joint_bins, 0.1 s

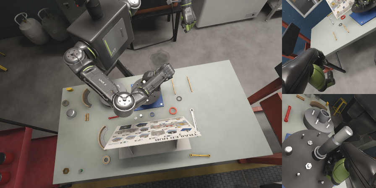R joints 85 13 -104 95 117 -89 -113, 308 -32 922, 1 -2 -100, -98 -21 -1, 0, tips 17 36 106, 20 59 106, 6 43 69, -10 40 61, -21 40 55. L joints 54 111 -67 122 118 -42 -41, 319 403 1013, 0 1 -100, -76 65 0, 8, tips 18 -30 106, 18 -63 108, 7 -43 74, -10 -40 66, -22 -39 60. Torso joints 472. Base. Camera 580 -362 1761, -31 27 -91, 83 55 -11

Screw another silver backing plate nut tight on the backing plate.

126 139 129 134 129 146 153 0 128 126 130 128 129 129 128 128 127 128 128 128 128 128 128 128 128 127 128 128 129 127 20 128 128 128 128 128 128 128 128 128 128 128 128 128 128 128 129 128 128 128
